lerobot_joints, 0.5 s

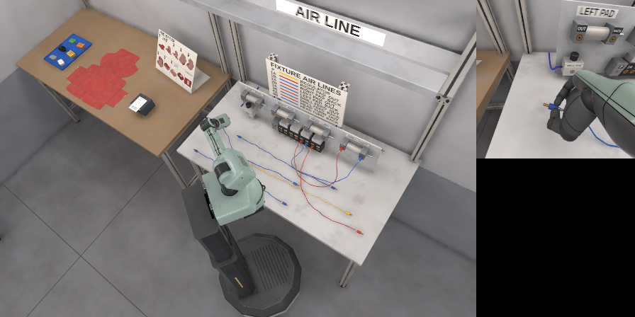R joints -94 42 61 -29 -76 94, 106 779 88, -19 44 -88, 97 19 -12, 0, tips 23 41 128, 25 67 130, 8 54 76, -13 51 68. Torso joints 698. Base. Camera 40 -617 1925, 4 51 -86, 93 -33 -15
{"j1.pos": -94.2, "j2.pos": 41.7, "j3.pos": 61.4, "j4.pos": -28.6, "j5.pos": -76.0, "j6.pos": 94.3, "grip.pos": 0, "thumb_x.pos": 22.9, "thumb_y.pos": 41.3, "thumb_z.pos": 128.2, "index_x.pos": 24.6, "index_y.pos": 67.3, "index_z.pos": 130.4, "middle_x.pos": 8.3, "middle_y.pos": 53.6, "middle_z.pos": 76.0, "ring_x.pos": -13.4, "ring_y.pos": 51.2, "ring_z.pos": 67.7, "t1.pos": 697.7, "forward.pos": 0.0, "left.pos": 0.0, "turn_left.pos": 0.0}

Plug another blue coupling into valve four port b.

{"j1.pos": -89.9, "j2.pos": 38.1, "j3.pos": 71.5, "j4.pos": -27.9, "j5.pos": -86.1, "j6.pos": 98.1, "grip.pos": 0, "thumb_x.pos": 23.9, "thumb_y.pos": 52.7, "thumb_z.pos": 123.1, "index_x.pos": 26.6, "index_y.pos": 55.3, "index_z.pos": 124.4, "middle_x.pos": 8.3, "middle_y.pos": 53.8, "middle_z.pos": 76.8, "ring_x.pos": -13.4, "ring_y.pos": 51.3, "ring_z.pos": 67.6, "t1.pos": 697.7, "forward.pos": 0.0, "left.pos": 0.0, "turn_left.pos": 0.0}
